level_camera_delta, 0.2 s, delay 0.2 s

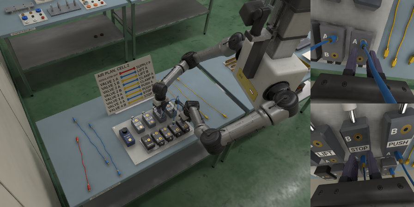R 100 1338 1099, 11 97 -20, 84 2 54, 24. L 250 1337 1026, -12 98 18, 84 0 54, 24. Base. Camera 1422, 3 76 65, 100 -4 0

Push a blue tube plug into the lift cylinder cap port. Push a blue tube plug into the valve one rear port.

R476421535505500503514 L517421472495500496514 B500500500
